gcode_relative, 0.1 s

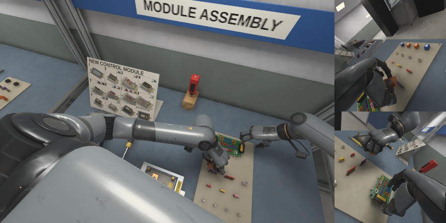R 529 -177 972, 0 0 -100, -11 99 0, 47, tips 17 16 123, 27 80 125, 6 80 125, -13 40 67. L 361 -55 950, 0 -1 -100, 22 97 -1, 11, tips 17 -27 108, 25 -64 110, 6 -45 64, -13 -42 56. Base. Head 29 56. Camera 113 35 1618, 49 27 -83, 48 -88 0

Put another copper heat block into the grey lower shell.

T1 G91 G1 X0.4 Y2.3 Z-9.3 A0.0 B0.1 C0.6 S41.1
T2 G91 G1 X-17.3 Y15.2 Z2.1 A-0.2 B0.1 C4.2 S0.0
